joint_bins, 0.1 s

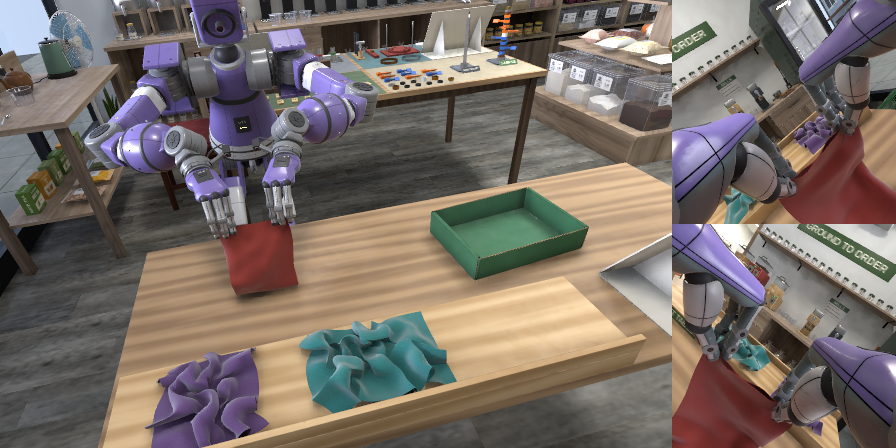R joints 103 30 -70 88 33 -53 47, 703 -46 179, 39 12 -91, 87 27 41, 0, tips 14 37 126, 20 50 125, 3 50 127, -13 47 122. L joints 106 33 -75 90 35 -51 51, 697 56 179, 39 -12 -91, -87 27 -41, 0, tips 15 -38 125, 21 -51 126, 4 -51 126, -13 -47 122. Torso joints 380. Base. Camera 1442 53 658, -81 14 -57, 22 97 -7

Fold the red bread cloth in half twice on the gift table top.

125 134 124 140 121 127 138 1 128 128 128 128 128 128 128 128 128 128 128 128 125 133 125 140 119 125 138 0 128 128 128 128 128 128 128 128 128 128 128 128 128 128 128 128
